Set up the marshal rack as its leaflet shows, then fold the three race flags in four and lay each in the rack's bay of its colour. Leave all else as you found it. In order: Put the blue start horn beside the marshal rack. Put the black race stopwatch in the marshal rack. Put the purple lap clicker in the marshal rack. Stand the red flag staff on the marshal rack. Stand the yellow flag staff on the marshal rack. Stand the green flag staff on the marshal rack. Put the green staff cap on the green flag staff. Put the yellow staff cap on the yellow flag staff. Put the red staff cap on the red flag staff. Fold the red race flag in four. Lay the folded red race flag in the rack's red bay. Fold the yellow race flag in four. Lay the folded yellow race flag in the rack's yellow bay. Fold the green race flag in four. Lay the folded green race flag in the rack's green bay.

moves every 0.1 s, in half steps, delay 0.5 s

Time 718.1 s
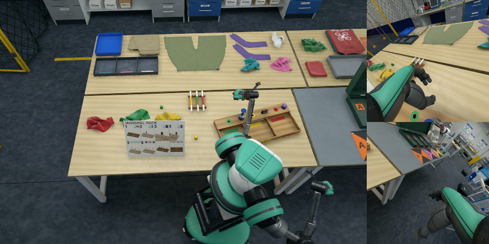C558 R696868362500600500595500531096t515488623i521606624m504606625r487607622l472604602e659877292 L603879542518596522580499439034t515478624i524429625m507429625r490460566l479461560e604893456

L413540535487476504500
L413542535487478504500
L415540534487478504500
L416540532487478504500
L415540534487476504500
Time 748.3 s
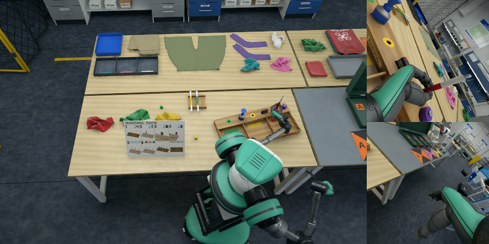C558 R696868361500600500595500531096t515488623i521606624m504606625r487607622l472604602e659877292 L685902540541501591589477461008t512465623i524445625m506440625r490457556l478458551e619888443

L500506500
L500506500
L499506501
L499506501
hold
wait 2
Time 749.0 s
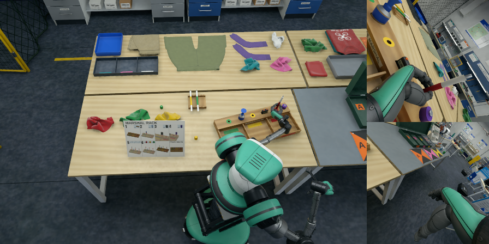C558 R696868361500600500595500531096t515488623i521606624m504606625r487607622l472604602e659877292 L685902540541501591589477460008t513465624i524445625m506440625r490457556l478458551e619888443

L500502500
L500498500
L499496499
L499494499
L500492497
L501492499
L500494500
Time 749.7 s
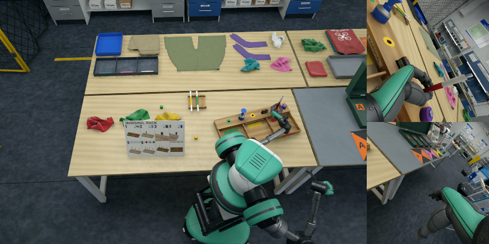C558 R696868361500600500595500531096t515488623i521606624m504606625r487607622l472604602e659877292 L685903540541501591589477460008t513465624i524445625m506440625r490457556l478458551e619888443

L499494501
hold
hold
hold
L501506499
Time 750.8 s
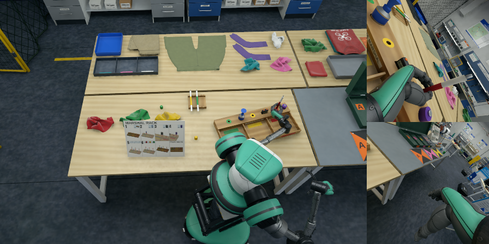C558 R696868361500600500595500531096t515488623i521606624m504606625r487607622l472604602e659877292 L685902540541501591589477461008t512465623i524445625m506440625r490457556l478458551e619888442

Lt501505500i500493500m500495500r500501501l500501501
Lt502504500i500492500r500502504l500500503
Lt503503501l500502505
Lr500503504l500501503
Li500498501r500501505l501503504
Lt501501500
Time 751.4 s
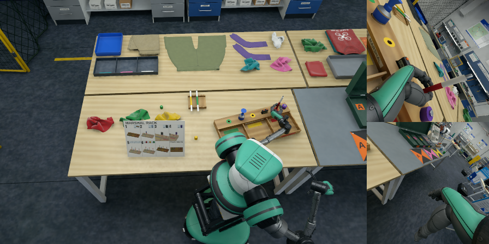C558 R696868361500600500595500531096t515488623i521606624m504606625r487607622l472604602e659877292 L685902540541501591589477461013t511468624i524443625m506438626r490457556l478458551e619888443

L500498500r500499504l501501503
L500488500r500500502
L500476500r500500501
L500468500
L500470500
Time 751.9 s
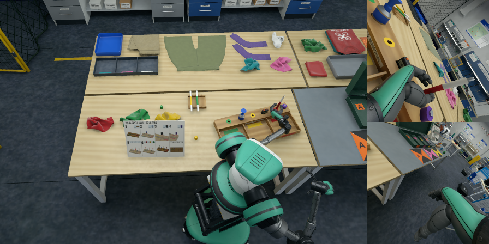C558 R696868361500600500595500531096t515488623i521606624m504606625r487607622l472604602e659877292 L685902540541501591589477461023t514472625i524434625m507433626r490461562l478460556e619888443

L501480499l500500501
hold
L500498500
hold
hold
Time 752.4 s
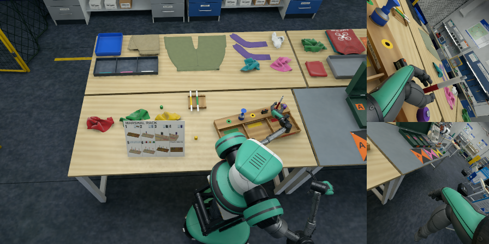C558 R696868362500600500595500531096t515488623i521606624m504606625r487607622l472604602e659877292 L685899540541501591589477461025t515473625i524433626m507433626r490460566l479461559e619889442

Lt500494500i500507500m500506500
hold
Li500507500m500506500
Lt500495500i499507500m500506500
Lt500500499i500507500m500501500
Li500508499m500500499
Lt501490497i499505498m499506497l500499499
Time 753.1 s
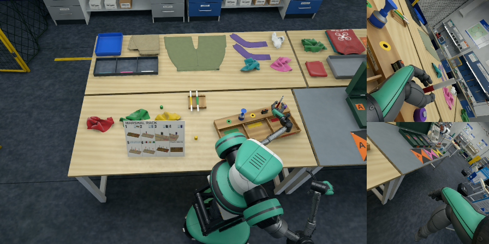C558 R696868362500600500595500531096t515488623i521606624m504606625r487607622l472604602e659877292 L685896540541501591589477461023t515472625i524435626m507434626r490460566l479461560e619888441

Lt503474491i497509495m499513494r500499498l500499498
Lt505462484i496514493m499517492r500500497l501500497
Lt506461481i496518491m499518491l501500497
Lt506463482m498519491r500500497
L500500500r500500497l500500498
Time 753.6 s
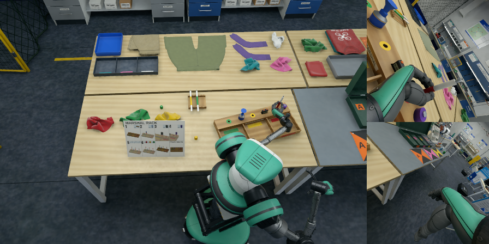C558 R696868362500600500595500531096t515488623i521606624m504606625r487607622l472604602e659877292 L685896540541501591589477461012t515469625i524445626m507439626r490460566l479461560e619889441

L500502500l500500498
L500506500r500500497l500500498
L500508500
L500510500m496519490r500499497l500499498
L500512500
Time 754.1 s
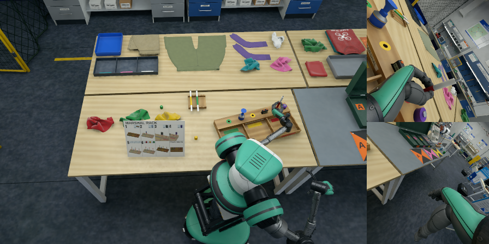C558 R696868362500600500595500531096t515488623i521606624m504606625r487607622l472604602e659877292 L685896540541501591589477461008t515465624i523445626m509441625r490460562l479461556e619889441

L500514500
L501518499r499499499l500499499
L503520500
L503520500
Li497517492r500499499l500499499
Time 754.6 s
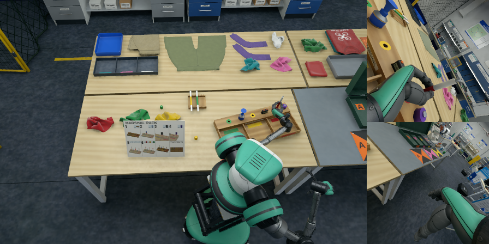C558 R696868361500600500595500531096t515488623i521606624m504606625r487607622l472604602e659877292 L685896540541500591589478460008t515466624i523445626m507441625r491460559l479460553e619888442

hold
hold
L501516499
L501512499
L503508500t505463482m504520489r500499499
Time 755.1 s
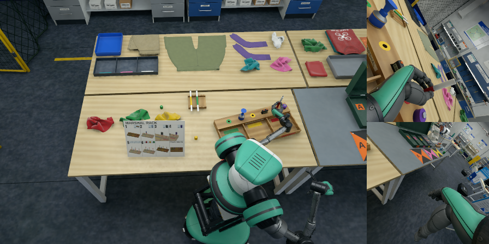C558 R696868361500600500595500531096t515488623i521606624m504606625r487607622l472604602e659877292 L684896540541499591589478460008t514466624i523445625m501441626r490458557l478459552e619888442

L503506500
L503504500
L501500499
L500498500i498518492m496518490
hold
hold
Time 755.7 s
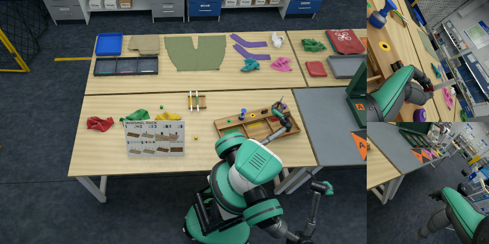C558 R696868361500600500595500531096t515488623i521606624m504606625r487607622l472604602e659877292 L685896540541500591589478460008t514466624i522445625m505441626r490457556l478458551e619888442

hold
L500498500
hold
L500498500t507463482m495519490
hold
L499498499
Lt509464482m497519489
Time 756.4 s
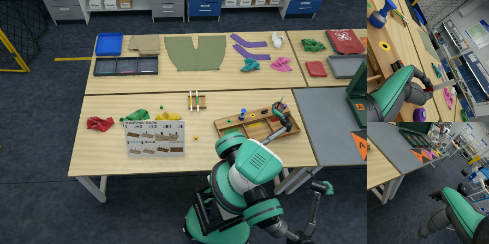C558 R696868361500600500595500531096t515488623i521606624m504606625r487607622l472604602e659877292 L685896540541501591589477461007t513466624i521445625m510442625r490457555l478458551e619888441

L500498500
hold
hold
L500502500t505480493i500510496m500510495
L500506500t501500500i501500500m501500500
Lt500501500i500499500m500499500
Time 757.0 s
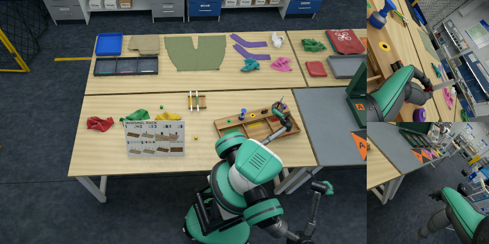C558 R696868362500600500595500531096t515488623i521606624m504606625r487607622l472604602e659877293 L685895540541501591589478461008t512465624i521445625m506441625r490457555l478458551e619889441

Lt500501500i499498500m500499500
Lt499501500i499498500m499498500
Lt500502500i499497500m500498500
Lt501507499i500491499m500492499r500501504l500502502
Lt502511500i502486500m500487500l500501503
Lt502512500i503485500m500487500r500502507l501502506
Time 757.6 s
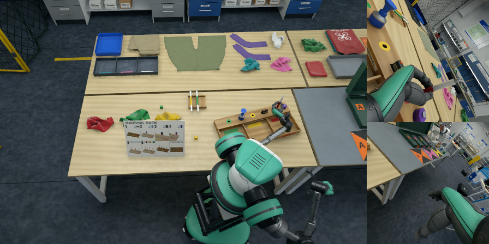C558 R696868361500600500595500531096t515488623i521606624m504606625r487607622l472604602e659877292 L685896540541501591589478460011t512468625i521443626m506440626r490457555l478458551e619888441

Lt502508500m500493500r500501504l500500504
Ll500500502
Li501499500r500500502l500500502
Lm501500500
Lr500500502
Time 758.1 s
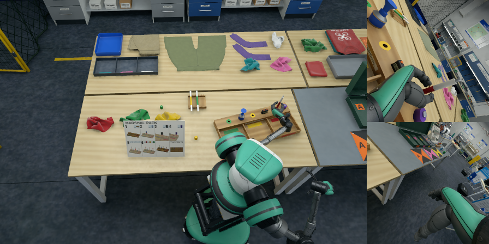C558 R696868361500600500595500531096t515488623i521606624m504606625r487607622l472604602e659877292 L685896540541501591589477461026t513474624i521434625m506432625r490458558l478459553e619888441

Lr500500502l500500501
Ll500501502
hold
hold
L490496477e484520485
L478492455e468540470
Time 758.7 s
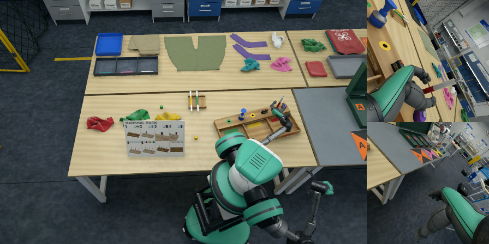C558 R696868361500600500595500531096t515488623i521606624m504606625r487607622l472604602e659877292 L685896540541501591589477461042t515482624i524425625m507425625r490459565l478460558e619888441

L465486437500500503500e452552465
L456474440495500507500e445548472
L447456459488500514500e445540490
L440442484482500522500e453528513
L435434497480500526500e457518530
L435432499479500527500e461508543
